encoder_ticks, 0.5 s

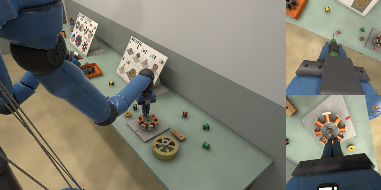R joints -10 23 73 0 -96 -47, 565 -127 89, 0 0 -100, -84 54 0, 8. L joints 6 -10 136 3 -95 -5, 448 242 242, 52 0 -85, 0 -100 0, 30. Torso joints 795. Base. Camera -109 -683 836, 62 53 -59, 65 -76 1
1930,2307,2877,2048,958,1517,8,2117,1935,3596,2085,972,1993,30,795,0,0,2048

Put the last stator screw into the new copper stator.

1930,2309,2854,2048,980,1517,6,2117,1934,3597,2085,972,1993,0,795,0,0,2048
